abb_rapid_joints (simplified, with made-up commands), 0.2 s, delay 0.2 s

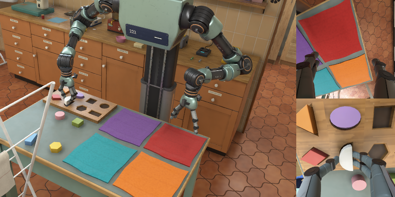R joints -42 52 112 41 -62 -70, 223 -421 874, 0 0 -100, 1 100 0, 28, tips 0 -22 145, 12 22 146, -12 23 146. L joints -37 39 142 27 -91 -86, 250 295 999, 11 0 -99, 42 91 5, 126, tips 0 75 145, 12 -74 147, -12 -74 147. Torso joints 890. Base. Camera 1385 583 1811, -79 -34 -52, -44 89 9
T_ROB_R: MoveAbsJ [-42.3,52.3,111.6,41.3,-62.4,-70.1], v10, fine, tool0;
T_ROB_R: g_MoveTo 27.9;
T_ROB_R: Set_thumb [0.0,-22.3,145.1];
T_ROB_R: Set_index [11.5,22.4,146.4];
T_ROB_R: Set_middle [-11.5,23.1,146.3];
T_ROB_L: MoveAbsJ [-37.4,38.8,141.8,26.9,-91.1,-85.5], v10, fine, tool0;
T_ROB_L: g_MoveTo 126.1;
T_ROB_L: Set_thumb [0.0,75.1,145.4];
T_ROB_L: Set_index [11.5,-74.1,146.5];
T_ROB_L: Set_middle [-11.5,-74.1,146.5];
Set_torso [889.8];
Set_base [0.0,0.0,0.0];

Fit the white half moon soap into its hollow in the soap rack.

T_ROB_R: MoveAbsJ [-41.2,49.9,110.1,40.8,-63.1,-71.0], v50, fine, tool0;
T_ROB_R: g_MoveTo 13.1;
T_ROB_R: Set_thumb [0.0,-10.2,141.4];
T_ROB_R: Set_index [11.5,12.5,143.7];
T_ROB_R: Set_middle [-11.5,13.7,143.5];
Set_base [0.2,0.1,0.0];
